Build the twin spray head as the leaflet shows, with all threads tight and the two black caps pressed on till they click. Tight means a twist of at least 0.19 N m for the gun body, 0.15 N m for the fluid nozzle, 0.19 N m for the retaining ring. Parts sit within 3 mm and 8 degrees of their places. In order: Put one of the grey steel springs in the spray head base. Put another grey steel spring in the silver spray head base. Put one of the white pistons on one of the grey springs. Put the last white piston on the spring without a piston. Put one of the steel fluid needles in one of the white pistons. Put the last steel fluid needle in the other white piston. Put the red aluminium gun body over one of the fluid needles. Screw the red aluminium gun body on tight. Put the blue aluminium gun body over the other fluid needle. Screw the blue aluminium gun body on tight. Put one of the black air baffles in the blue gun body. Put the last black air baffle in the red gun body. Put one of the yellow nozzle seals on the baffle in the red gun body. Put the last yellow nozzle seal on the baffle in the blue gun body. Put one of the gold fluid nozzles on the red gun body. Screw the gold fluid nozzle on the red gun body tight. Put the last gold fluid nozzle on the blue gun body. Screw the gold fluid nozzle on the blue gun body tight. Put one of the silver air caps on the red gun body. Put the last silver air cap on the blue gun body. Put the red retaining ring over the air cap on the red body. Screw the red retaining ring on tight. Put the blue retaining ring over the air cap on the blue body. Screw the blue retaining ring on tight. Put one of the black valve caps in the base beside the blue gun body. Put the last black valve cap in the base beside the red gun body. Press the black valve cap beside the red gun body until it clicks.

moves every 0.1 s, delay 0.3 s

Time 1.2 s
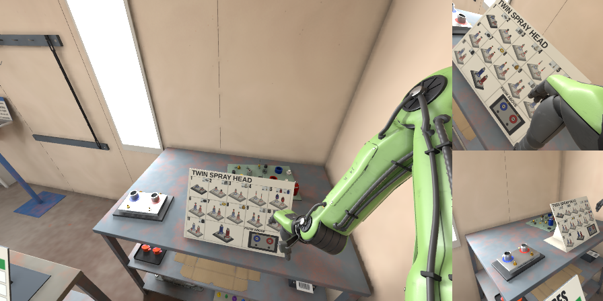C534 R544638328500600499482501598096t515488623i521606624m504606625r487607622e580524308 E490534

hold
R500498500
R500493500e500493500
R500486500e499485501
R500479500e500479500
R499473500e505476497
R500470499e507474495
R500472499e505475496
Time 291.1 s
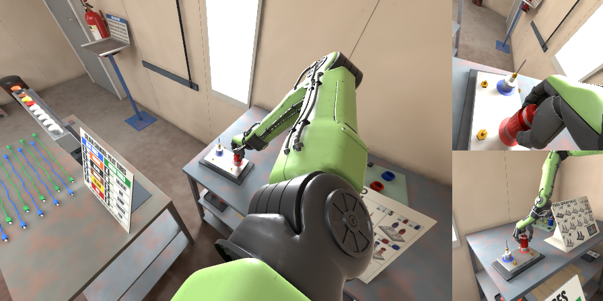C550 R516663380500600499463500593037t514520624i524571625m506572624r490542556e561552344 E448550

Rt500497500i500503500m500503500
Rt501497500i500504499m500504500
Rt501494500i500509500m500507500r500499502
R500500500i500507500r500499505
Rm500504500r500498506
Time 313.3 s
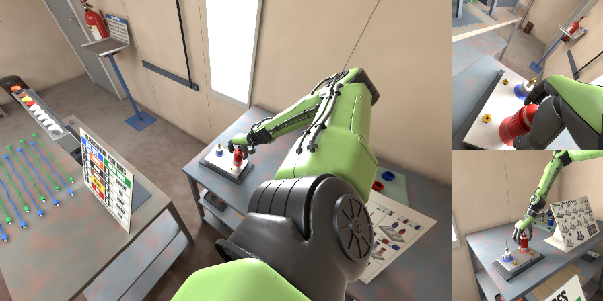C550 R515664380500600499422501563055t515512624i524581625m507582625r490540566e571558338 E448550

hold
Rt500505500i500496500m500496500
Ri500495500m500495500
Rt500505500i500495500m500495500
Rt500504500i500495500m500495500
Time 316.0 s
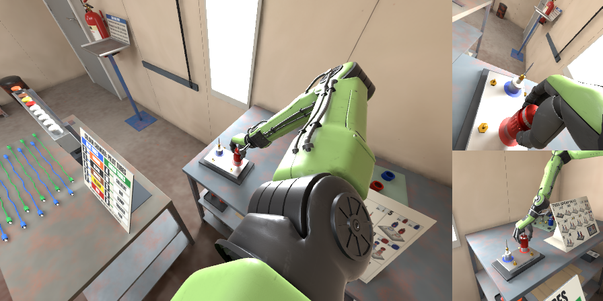C550 R515663380499600499447501585037t513520624i524571625m506572625r490542556e567555340 E448550

Rt503515497i499493499m500493498r500501500
R500501499t501505500i500498500m500498500r500501500
R500501499500500499500t500499500i500501500m500501500r500499500
Rt500498500i500502500m500502500r500499500
Rt501497500i500503500m500503500
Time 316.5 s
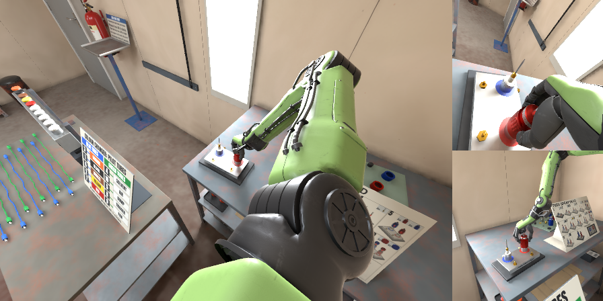C550 R516663380499600499465501594037t513520624i524571625m506572625r490543556e560552344 E448550

Rt501496500i500504500m500504500
Rt501493500i500507500m500507500r500499504
Rt501495500i500506500m500506500r500498506
Rr500498506
Rt501500500r500500506
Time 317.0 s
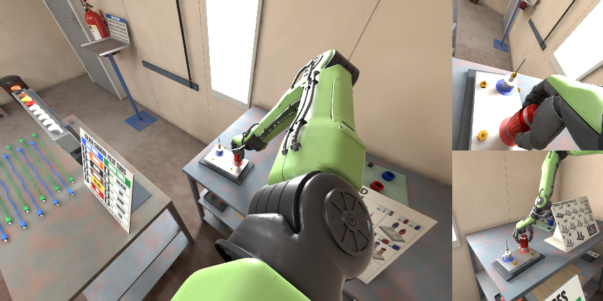C550 R516664380500600499465501594044t514516624i524575625m506576625r490542556e559551344 E448550

R500500500500499500500r500500504
R501499500500493500500
R500499500500486501500r500500501
R500500500500482501500
R501501500500481500500
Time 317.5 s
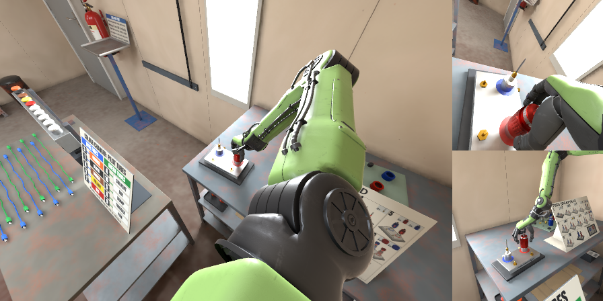C550 R516664380500600499464501593055t515512624i524581625m506582625r490540565e559551344 E448550

R500502500500481500500
R499501500500482500500
R499500500500482500500
R500499500500482500500
R501498500500482501500
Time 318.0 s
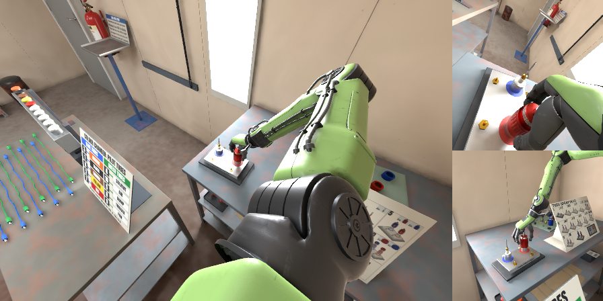C550 R515664380500600499438501579054t515512624i524581625m506582625r490540566e569557339 E448550

R500497501500483501500
R500497500500489500500
hold
hold
hold
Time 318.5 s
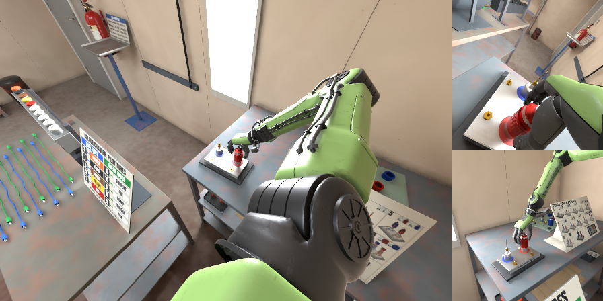C550 R515663380500600499416500555054t515512624i524581625m506582625r490540566e570558338 E448550

R500500500
hold
Rt500505500i499495500m500495500
hold
Rt500505500i500495500m500495500
Rt500504500i500495500m500495500
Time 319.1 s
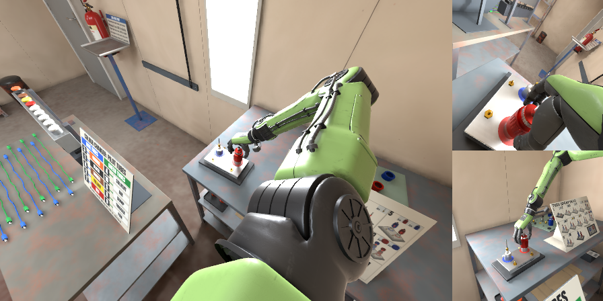C550 R516663380500600499415501552054t515512624i524581625m506582625r490540566e570557338 E448550

Rt500504500i500495500m500495500
Rt500504500i500495500m500495500
Rt499500500i500499500m500499500
Rt500507499i500497499m500497499r500500499
Rt501514498i499494499m500494498r500500497
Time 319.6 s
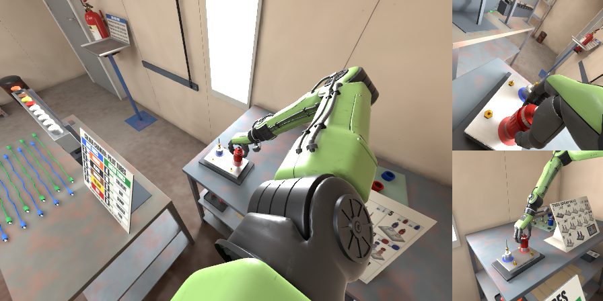C550 R516663380500600499415501552040t515518624i524573626m506573626r490540566e570557338 E448550

Rt502519496i499491498m500492497
Rt501518496r500500497
Rt501519496i499489498m500490497r500500497
R499501500500503500500
R499502500500509500500r500500497
R500503499500513500500i499490498
R500503499500515500500i499491498r500501497
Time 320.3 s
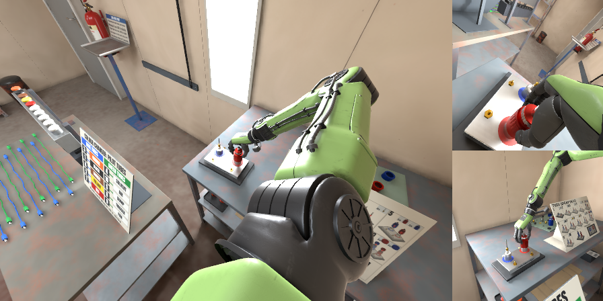C550 R516663380500600499415501552037t515520624i524572625m506572625r490540561e570557338 E448550

R500503500500516500500
R501503500500516500500t505520496
R501502499500516500500t506520496i498493499m500492498r500501499
R501501499500516500500
R501501499500515500500
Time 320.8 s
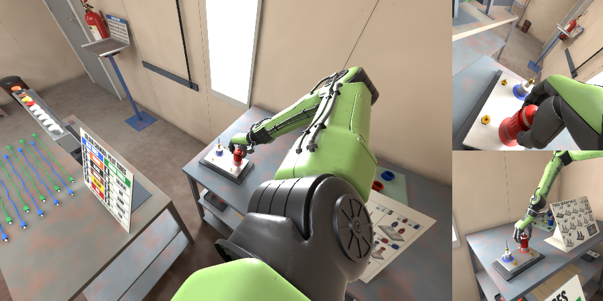C550 R515663381500600499428501569036t512519624i524570625m506571625r490541557e570557339 E448550

R501501499499515500500i499492498r499501499
R500500499499516500500
R500501499500516499500
R500502499500512499500
R500501499500506500500
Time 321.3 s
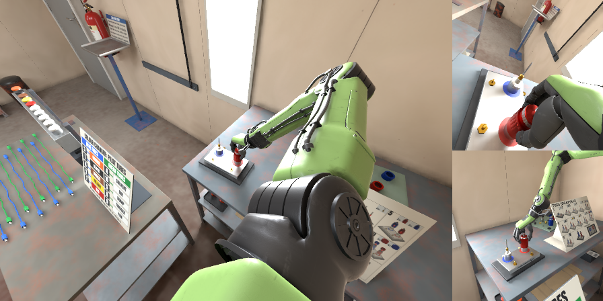C550 R515663380499600499449500586037t514520624i524571625m506572625r490542556e567555340 E448550

R500501499t502510498i499496499m500496499
Rt501500500i500500501m500499500
Rt500498500i500501500m500501500
Rt500497500i500502500m500503500
Rt500497500i500504500m500504500
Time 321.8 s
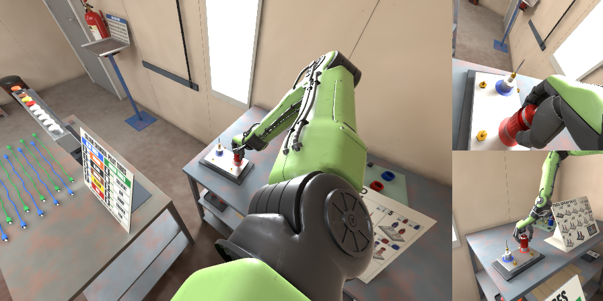C550 R516663380499600499464500593037t514520624i524571625m506572625r489543556e560552344 E448550

Rt500493500i500508500m500508500r500499502
Rt501495500i500507500r501498506
Rr501497507
Ri500502500r500498506
Rr500500504
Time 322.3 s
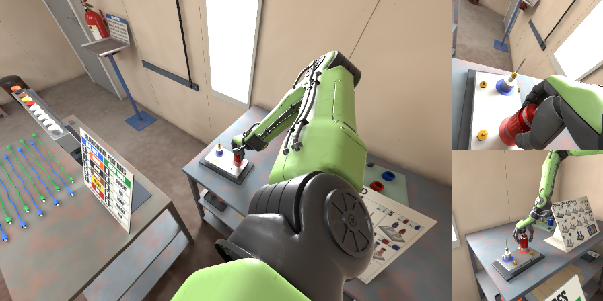C550 R516663380499600499464501593047t514515624i524577625m506578625r489543556e560552344 E448550

R500500500500497500500r500500503
R500500500500490500500
R500500499500484500500r500500501
R500501499500481500500
R500501500500481500500
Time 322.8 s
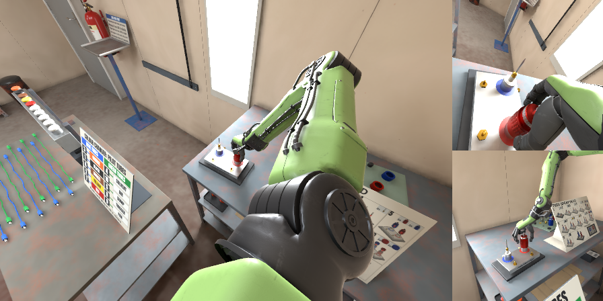C550 R516663380500600499463501593055t515511624i524582625m506582625r490540565e561552343 E448550

R499501500500482501500
R499501500500482501500
R500500500500482500500
R501498501500481500500
R500497501500481500500
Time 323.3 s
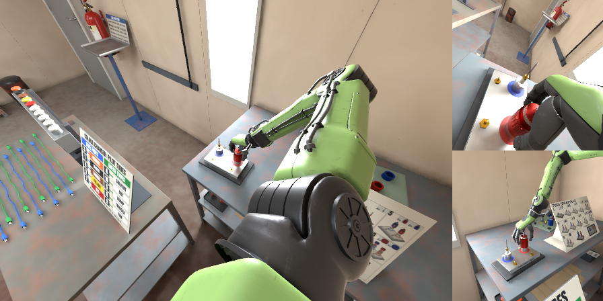C550 R515664380500600499436501577055t515511624i524582625m506582625r490540566e569557338 E448550

R499497500500486500500
R499498500500493500500
R500499500
hold
hold
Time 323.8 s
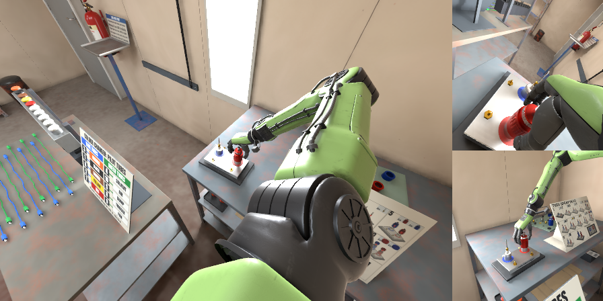C550 R515663380500600499415501553055t515511624i524582625m506582625r490540566e570557338 E448550

Rt500505500i500495500m500495500
hold
Rt500505500i500495500m500495500
Rt500504500i500495500m500495500
Rt500504500i500495500m500495500
Rt500504500i500495500m500495500
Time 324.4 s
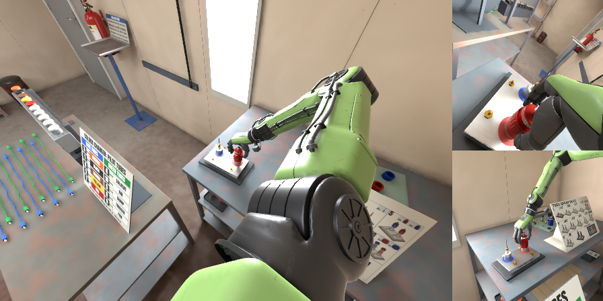C550 R515663380500600499415501552048t515515624i524578625m506578625r490540566e570557338 E448550

Rt500499500i500495500m500495500
Rt500504500i499498500m500499500
Rt501512498i499495499m500496498r500501498
Rt501519496i499493498m500493497r500500497
Rt501519496i499492498r500500497
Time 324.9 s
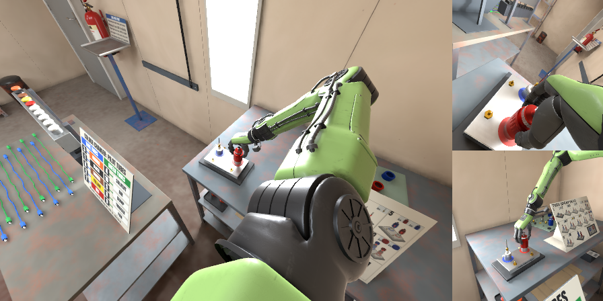C550 R515663380500600499415501552039t515517624i524572626m506572626r490540566e570557338 E448550

Rt501519496i499490498m500490498r500500497
R500500500500503500500i499489498r500500497
R500502500500509500500r500500497
R500502499500514500500t502519496r500501497
R500503499500516500500
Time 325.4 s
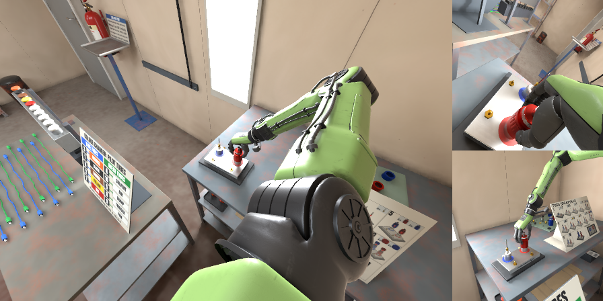C550 R515663380500600499415501552036t515520624i524572625m506572625r490541562e570557338 E448550

R500503500500516500500t503519496i498491498r500501497
R500503500500516500500
R501502499500516500500
R501502499500515500500t504520496m499492497r500501499
R501501499499515500500
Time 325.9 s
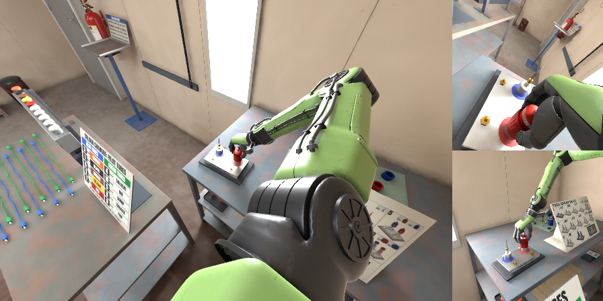C550 R515663381500600499430500571036t514519624i524571625m506571625r490542557e570558338 E448550

R501500499499516499500
R501500499499516499500
R501501499500516500500
R500501499500512500500
R500501499500506500500
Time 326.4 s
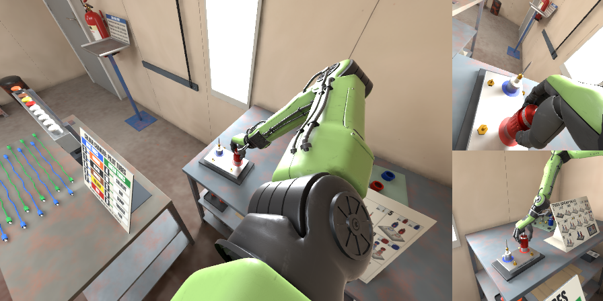C550 R515663380500600499452501588036t515520624i524571625m505571625r490543556e566555341 E448550

Rt501510498i500495499m500496499
Rt500499500i500499500m500499500
Rt500498500i500501500m500501500
Rt500497500i500503500m500503500
Rt500497500i500504500m500504500
Rt500493500i500509500m500508500r500499502
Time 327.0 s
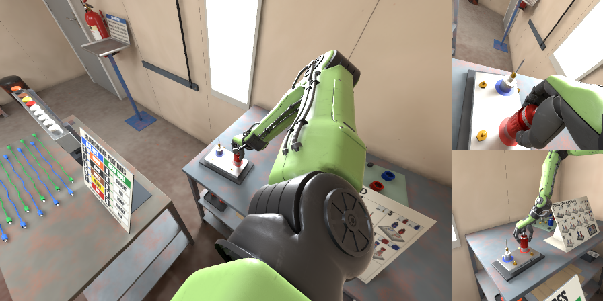C550 R516663380499600499465501594038t515519624i524572625m505572625r490543556e559551344 E448550

Rt500495500r500499505
Rm501505500r500499506
Ri500501500r500499506
Rr500499505
R500500500500496500500
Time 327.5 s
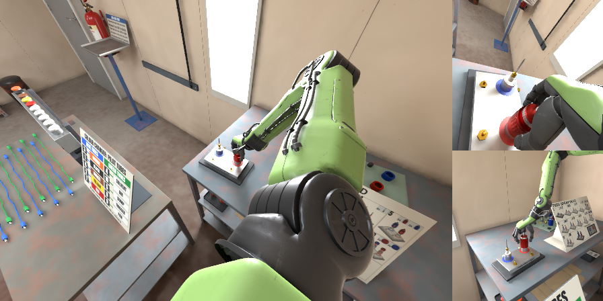C550 R516664380499600499465501594053t514512624i524581625m505580625r490542558e559551344 E448550

R500500500500489500500
R500500500500484500500r500500501
R500500500501482500500
R500501500501481500500
R500501500500481501500
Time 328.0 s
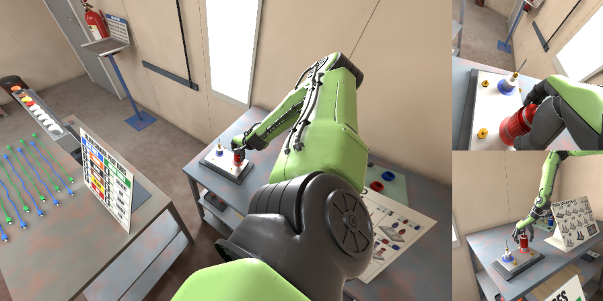C550 R516663380500600498458501591055t514511624i524582625m506582625r490540565e563553342 E448550

R500501500500482501500
R500499500500482500500
R500498500500482500500
R500497500500482500500
R500497499500486500500
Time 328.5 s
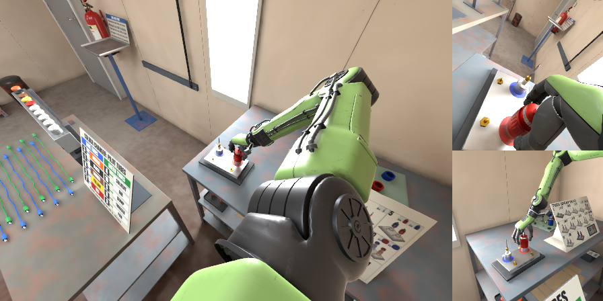C550 R516664380500600499433501575055t514511624i524582625m506582625r490541566e571558338 E448550

R500498499500493500500
hold
hold
R500499500
hold
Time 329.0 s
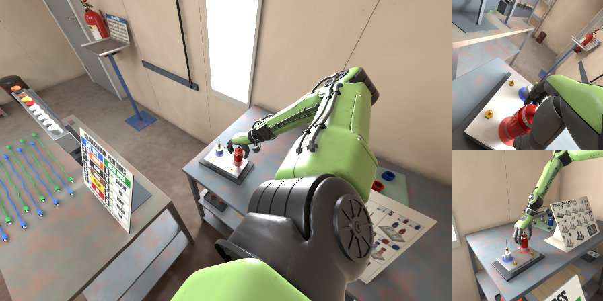C550 R516663380500600499415501552055t514511624i524582625m506582625r490541566e570557338 E448550

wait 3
Rt501505500i500495500m500495500
hold
Rt500505500i500495500m500495500
Rt500504500i500495500m500495500
Rt500504500i500495500m500496500
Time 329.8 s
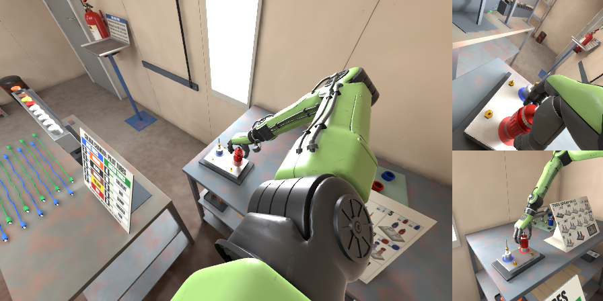C550 R516663380500600499415500552050t515514624i524579625m506579625r490541566e570558338 E448550

Rt500504500i500495500m500496500
Rt500499500i500499500m500499500
Rt500506499i499497499m500498499
R500500500t501513498i499493499m500495499r500500497
Rt501519496i499491498m500492498
Ri499491498r500500497
Rt501518497i499489498m499491498r500500497
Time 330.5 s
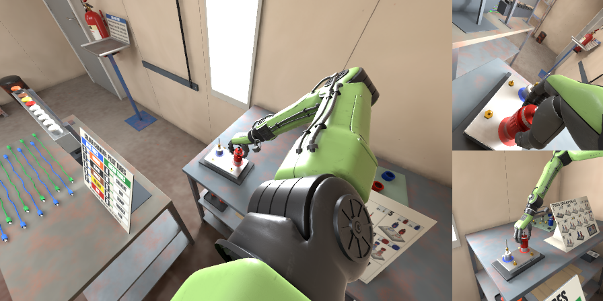C550 R516663380500600499415501552040t515518624i524573626m506574625r490541566e570557338 E448550

R500500501500503500500
R500502501500509500500t502518496r500500497
R500503501500514500500r500501497
R500503500500515500500
R501503500500515500500i499491498r500501497
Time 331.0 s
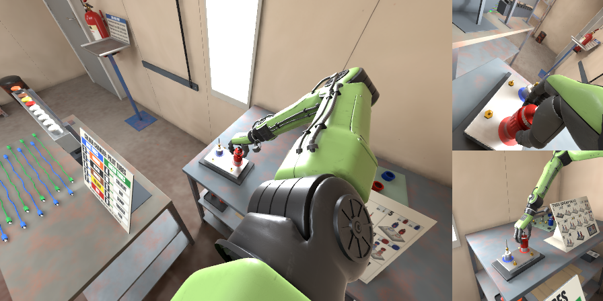C550 R516663380500600499415500553037t515520624i524572625m506572625r490541561e570558338 E448550

R501503500500516500500
R501502500500516500500
R501502500500516500500r500501499
R501501500499515499500
R501500500499516499500
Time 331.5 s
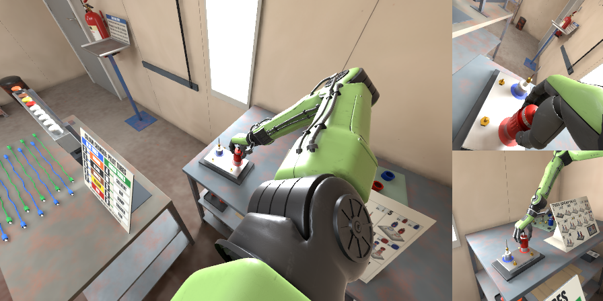C550 R515663381499600499432500573037t514519624i524571625m506571625r490542557e570558338 E448550

R501500500500516500500
R501501500500516500500
R501501500500512500500
hold
R500501500t501510499i499495499m500496499
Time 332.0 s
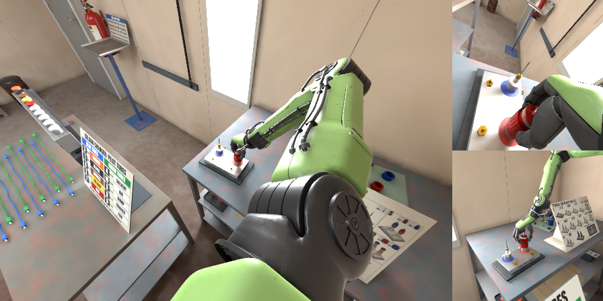C550 R516663380500600499455501589037t514519624i524571625m506572625r490543556e565554341 E448550

Rt501500500i500501500m500499500
Rt500499500i500502500m500501500
Rt500498500i500503500m500503500
Rt500497500i500504500m500504500
Rt500493500i500508500m500508500r500499502
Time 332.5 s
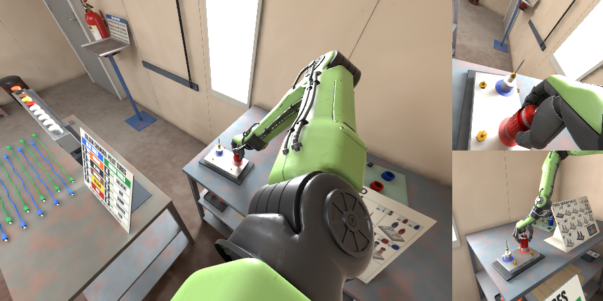C550 R516663380499600499464501593038t514518624i524572625m506572625r490543556e560552344 E448550

Rt501494500m500507500r500499505
Rt501497500r500499506
Rr500499506
Rt500501500r500499505
R500500500500497500500r500499504
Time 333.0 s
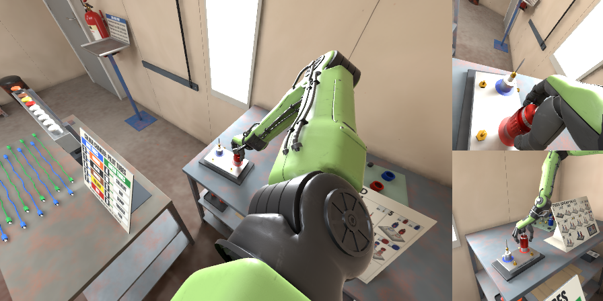C550 R516663380499600499464501593053t514512624i524580625m506580625r490542558e560552344 E448550

R500500500500490500500
R500500500500484500500
R500501500500481500500
R500501500500481500500
R500501500500482501500
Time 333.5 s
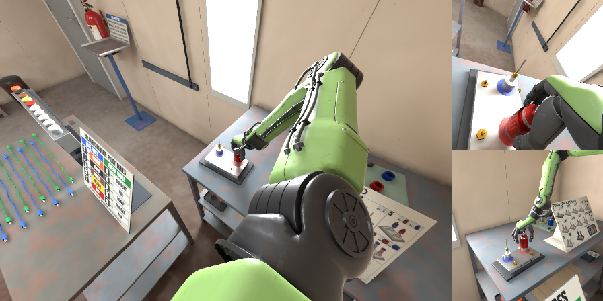C550 R516663380500600499461501592055t515512624i524581625m506582625r490540565e563553342 E448550

R500500499500482501500
R500499499500482500500
R500498500500482500500
R500497500500482500500
R500497500500485500500
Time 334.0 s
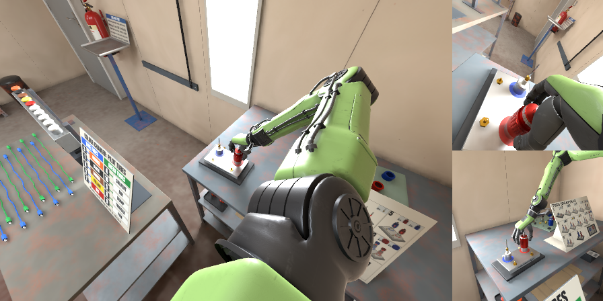C550 R516664380500600499431501573054t515512624i524581625m506582625r490540566e570558338 E448550

hold
hold
hold
Rt500505500i500495500m500495500
R499500500
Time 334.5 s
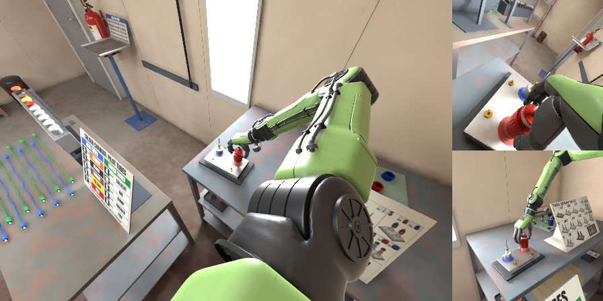C550 R516663380500600499415501552054t515512624i524581625m506582625r490540566e570557338 E448550

Rt500505500i500495500m500495500
Rt500504500i500495500m501495500
Rt500504500i500495500m501495500
Rt500504500i500495500m500495500
Rt500499500i499500500m500499500
